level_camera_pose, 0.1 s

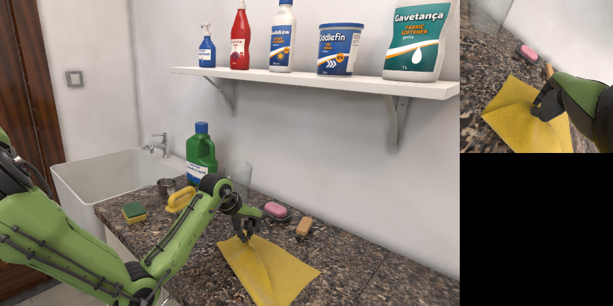R 61 506 686, 7 99 -7, 79 -2 61, 0, tips 16 40 123, 16 54 124, 7 45 63, -10 43 56. Camera 564, 1 33 94, 100 -2 0
R515627421507599493579498561000t500500500i500500500m500500500r500500500

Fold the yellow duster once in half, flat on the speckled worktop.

R524627426513599489574497567000t501512495i502488496m500500499r500501500
